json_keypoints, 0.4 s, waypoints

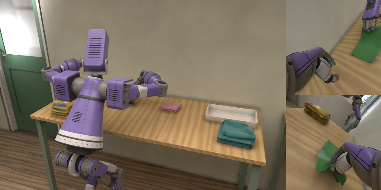R 554 -39 76, 2 3 -100, 1 100 3, 6, tips 16 39 122, 21 59 125, 4 61 125, -13 57 122. L 555 284 153, 0 0 -100, -90 43 0, 34, tips 15 -22 125, 21 -71 125, 4 -71 125, -13 -72 122. Base. Camera -1121 -820 879, 85 35 -39, 38 -93 -1
{"right": {"points": [551.7, -43.0, 195.7, 553.5, -52.2, 75.4, 553.9, -26.2, 76.2], "thumb": [16.3, 39.3, 122.1], "index": [20.7, 59.5, 124.6], "middle": [4.1, 61.0, 124.9], "ring": [-12.6, 56.5, 121.6]}, "left": {"points": [555.0, 284.2, 272.9, 530.6, 295.9, 152.9, 579.3, 272.9, 152.8], "thumb": [15.1, -22.1, 124.5], "index": [21.0, -70.9, 125.1], "middle": [3.8, -71.0, 125.0], "ring": [-12.7, -71.5, 121.6]}, "base": [0.0, 0.0, 0.000]}

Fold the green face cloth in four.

{"right": {"points": [551.5, -22.3, 210.5, 553.3, -28.2, 90.3, 553.5, -8.2, 91.0], "thumb": [16.5, 52.1, 117.1], "index": [20.8, 51.0, 121.6], "middle": [4.4, 55.4, 122.6], "ring": [-12.5, 57.2, 121.5]}, "left": {"points": [555.2, 284.2, 272.4, 530.5, 295.9, 152.5, 579.4, 273.0, 152.4], "thumb": [15.2, -22.1, 124.5], "index": [20.9, -71.3, 125.0], "middle": [3.8, -71.1, 125.0], "ring": [-12.6, -71.6, 121.6]}, "base": [0.0, 0.2, 0.000]}
